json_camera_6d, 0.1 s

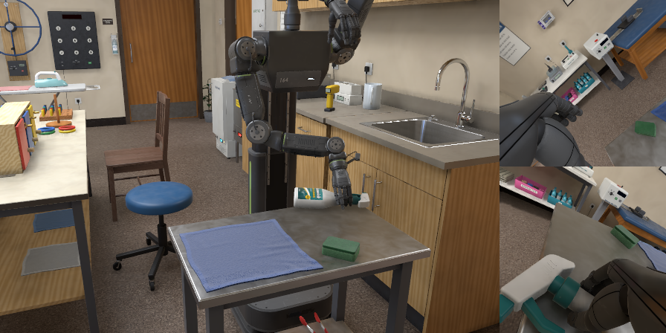R 355 124 1526, 19 94 29, -9 31 -95, 18, tips 13 28 105, 19 60 107, 3 58 107, -11 96 100, -25 91 84. L 260 -368 1232, 0 95 32, -35 -30 89, 81, tips 13 10 103, 18 -89 104, 3 -90 105, -11 -90 102, -24 -88 86. Camera 1420, 0 -95 -32
{"right": {"position": [0.355, 0.124, 1.526], "rotation": [0.979, -0.151, -0.140, -0.087, 0.312, -0.946], "gripper": 0.018, "thumb": [0.013, 0.028, 0.105], "index": [0.019, 0.060, 0.107], "middle": [0.003, 0.058, 0.107], "ring": [-0.011, 0.096, 0.100], "little": [-0.025, 0.091, 0.084]}, "left": {"position": [0.260, -0.368, 1.232], "rotation": [-0.936, 0.112, -0.334, -0.352, -0.297, 0.887], "gripper": 0.081, "thumb": [0.013, 0.010, 0.103], "index": [0.018, -0.089, 0.104], "middle": [0.003, -0.090, 0.105], "ring": [-0.011, -0.090, 0.102], "little": [-0.024, -0.088, 0.086]}}

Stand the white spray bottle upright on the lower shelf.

{"right": {"position": [0.355, 0.123, 1.525], "rotation": [0.979, -0.151, -0.140, -0.087, 0.312, -0.946], "gripper": 0.001, "thumb": [0.016, 0.054, 0.096], "index": [0.018, 0.049, 0.105], "middle": [0.004, 0.046, 0.103], "ring": [-0.012, 0.096, 0.100], "little": [-0.025, 0.091, 0.084]}, "left": {"position": [0.260, -0.368, 1.232], "rotation": [-0.936, 0.112, -0.334, -0.352, -0.296, 0.888], "gripper": 0.081, "thumb": [0.013, 0.010, 0.103], "index": [0.018, -0.089, 0.104], "middle": [0.003, -0.090, 0.105], "ring": [-0.011, -0.090, 0.102], "little": [-0.024, -0.088, 0.086]}}
